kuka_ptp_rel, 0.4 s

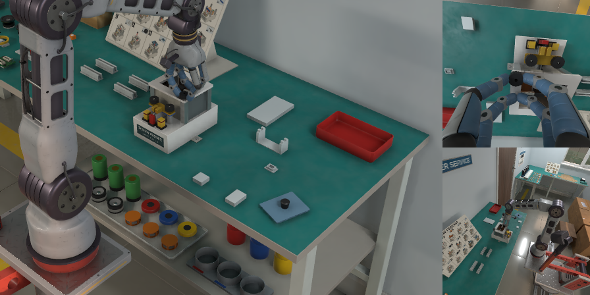R joints 4 0 112 1 64 -99, 735 -24 154, 7 1 -100, -9 100 0, 19, tips 19 -17 147, 18 18 147, -18 7 143, -18 -5 143. Torso joints 156. Base. Camera -389 -1053 1100, 62 51 -59, 64 -76 2

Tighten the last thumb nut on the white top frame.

PTP_REL {A1 0.09, A2 0.15, A3 -0.14, A4 -1.24, A5 0.24, A6 17.21}
GRIP(3.9)
SET_thumb({thumb_x -0.3, thumb_y -1.0, thumb_z 0.2})
SET_index({index_x 0.0, index_y 1.2, index_z 1.0})
SET_middle({middle_x 0.0, middle_y 1.0, middle_z 0.9})
SET_ring({ring_x 0.0, ring_y -0.3, ring_z 0.3})
